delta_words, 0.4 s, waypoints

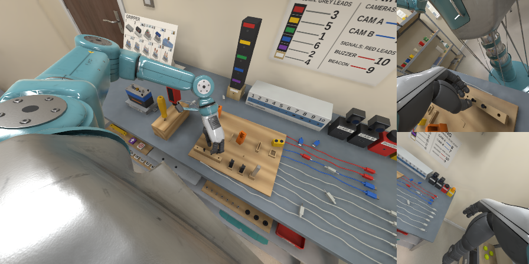R 546 162 -163, 0 100 0, 71 0 71, 96, tips 15 -12 123, 21 106 124, 4 106 125. L 50 484 304, 0 100 0, -51 0 86, 14, tips 15 -32 124, 24 -62 126, 7 -62 125. Base. Head 45 52. Camera 567, 0 79 61, 100 0 0

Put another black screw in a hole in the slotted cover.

Rt500500500 L down 32 close 1t500500500m500500500
